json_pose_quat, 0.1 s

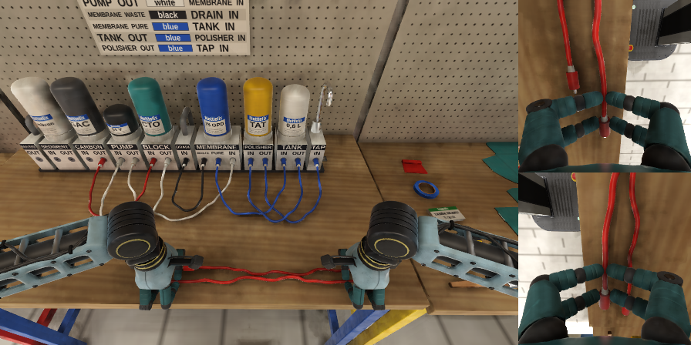R 333 -207 24, 0 -1 -100, 100 2 0, 2, tips 19 -8 109, 19 10 109, -19 14 108, -19 -13 108. L 334 195 23, 0 0 -100, -100 3 0, 2, tips 19 8 109, 19 -9 109, -19 -13 108, -19 13 108. Base. Head 0 45. Camera 134 0 570, 71 0 -71, 0 -100 0
{"right": {"position": [0.333, -0.207, 0.024], "rotation": [0.001, 0.699, 0.715, -0.003], "gripper": 0.002, "thumb": [0.019, -0.008, 0.109], "index": [0.019, 0.010, 0.109], "middle": [-0.019, 0.014, 0.108], "ring": [-0.019, -0.013, 0.108]}, "left": {"position": [0.334, 0.195, 0.023], "rotation": [0.001, 0.696, -0.718, 0.000], "gripper": 0.002, "thumb": [0.019, 0.008, 0.109], "index": [0.019, -0.009, 0.109], "middle": [-0.019, -0.013, 0.108], "ring": [-0.019, 0.013, 0.108]}, "base": [0.000, 0.000, 0.000], "head": [-0.001, 0.785]}

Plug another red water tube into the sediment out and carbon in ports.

{"right": {"position": [0.342, -0.197, 0.057], "rotation": [-0.003, 0.654, 0.757, 0.000], "gripper": 0.000, "thumb": [0.019, -0.005, 0.108], "index": [0.019, 0.005, 0.107], "middle": [-0.019, 0.010, 0.107], "ring": [-0.019, -0.010, 0.107]}, "left": {"position": [0.343, 0.188, 0.058], "rotation": [0.001, 0.651, -0.759, -0.001], "gripper": 0.000, "thumb": [0.019, 0.005, 0.107], "index": [0.019, -0.005, 0.106], "middle": [-0.019, -0.009, 0.106], "ring": [-0.019, 0.009, 0.106]}, "head": [0.000, 0.782]}
